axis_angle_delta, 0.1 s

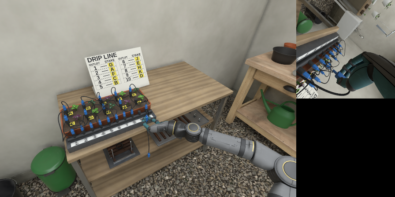R 627 108 1002, 99 13 -10, -13 99 -1, 8, tips 13 29 104, 18 49 105, 4 50 105. Base. Camera 152 310 1544, 71 -31 -63, -40 -92 0

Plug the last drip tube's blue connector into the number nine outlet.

position: 4.6 -0.3 -3.0; rotation: -0.59 0.79 -0.16 0.2; gripper: 0.0; thumb: 0.0 1.4 -0.5; index: -0.2 -0.9 -0.4; middle: 0.0 -0.6 -0.2
base: 0.0 0.0 0.0
